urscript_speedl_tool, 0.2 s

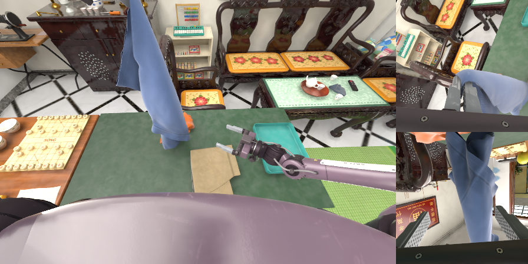R 118 511 301, -86 14 49, -50 0 -87, 99. L -150 80 380, 34 67 66, 34 57 -75, 4. Base. Head 2 58. Camera 1549, 0 85 53, 100 0 0

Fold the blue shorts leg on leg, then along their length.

speedl(in_tool([0.000, 0.000, 0.000, 0.00, 0.00, 0.00]), a=5) # right
rq_move(24) # right
speedl(in_tool([0.000, 0.000, 0.000, 0.00, 0.00, 0.00]), a=5) # left
rq_move(241) # left
set_base([0.000, 0.000, 0.00])
set_head([0.00, 0.00])
